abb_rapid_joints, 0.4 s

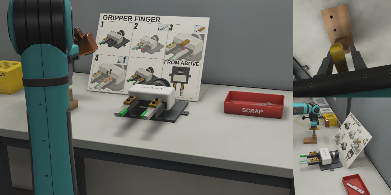R joints -23 2 99 0 79 36, 627 237 96, 0 0 -100, 23 97 0, 38. Base. Camera -666 -395 536, 91 25 -34, 26 -97 -2
MoveAbsJ [-22.7,1.9,99.1,0.0,78.9,36.1], vmax, fine, tool0;
g_MoveTo 38.1;
Set_base [0.0,0.0,0.0];

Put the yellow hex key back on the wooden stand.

g_MoveTo 45.4;
Set_base [0.1,0.0,0.0];
